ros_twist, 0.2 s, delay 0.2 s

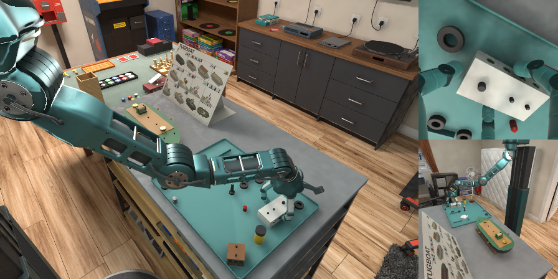R 578 -277 872, 0 0 -100, -99 12 0, 73, tips 0 -45 152, 39 22 152, -39 23 152. Base. Camera 42 -527 1586, 52 58 -63, 75 -67 0

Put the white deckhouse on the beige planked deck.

twist: {linear: {x: 0.000, y: 0.000, z: 0.000}, angular: {x: 0.00, y: 0.00, z: 0.00}}
gripper: {position: 0.063}
thumb: {thumb_x: 0.000, thumb_y: 0.012, thumb_z: 0.000}
index: {index_x: -0.005, index_y: -0.002, index_z: 0.000}
middle: {middle_x: 0.005, middle_y: -0.002, middle_z: 0.000}
cmd_vel: {linear: {x: 0.000, y: 0.000}, angular: {z: 0.00}}
